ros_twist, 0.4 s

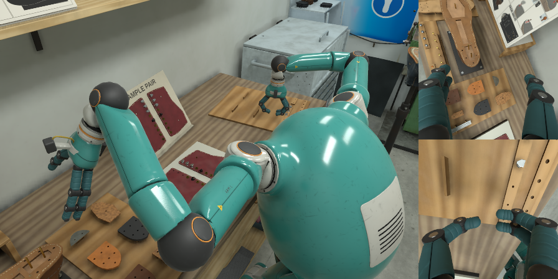R 438 -296 885, 0 0 -100, -79 -61 0, 24, tips 0 -21 129, 12 20 131, -12 20 131. L 244 625 1129, 20 54 -82, 98 -7 19, 126, tips 0 75 145, 12 -74 147, -12 -74 147. Base. Camera -338 676 1611, 64 -50 -58, -62 -79 0

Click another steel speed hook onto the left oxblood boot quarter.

right_twist: {linear: {x: 0.015, y: -0.212, z: -0.009}, angular: {x: 0.00, y: 0.00, z: 0.61}}
right_gripper: {position: 0.024}
right_thumb: {thumb_x: 0.000, thumb_y: 0.000, thumb_z: 0.000}
right_index: {index_x: 0.000, index_y: 0.000, index_z: 0.000}
right_middle: {middle_x: 0.000, middle_y: 0.000, middle_z: 0.000}
left_twist: {linear: {x: 0.000, y: 0.000, z: 0.000}, angular: {x: 0.00, y: 0.00, z: 0.00}}
left_gripper: {position: 0.126}
left_thumb: {thumb_x: 0.000, thumb_y: 0.000, thumb_z: 0.000}
left_index: {index_x: 0.000, index_y: 0.000, index_z: 0.000}
left_middle: {middle_x: 0.000, middle_y: 0.000, middle_z: 0.000}
cmd_vel: {linear: {x: 0.000, y: 0.000}, angular: {z: 0.000}}
